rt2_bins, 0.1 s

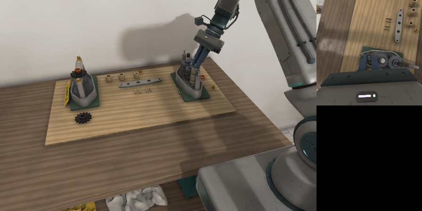R 602 45 154, -11 48 -87, 97 22 0, 11. Base. Camera -132 403 613, 74 -20 -64, -27 -96 -1

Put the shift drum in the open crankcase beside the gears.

0 128 128 127 128 128 128 255 128 128 128
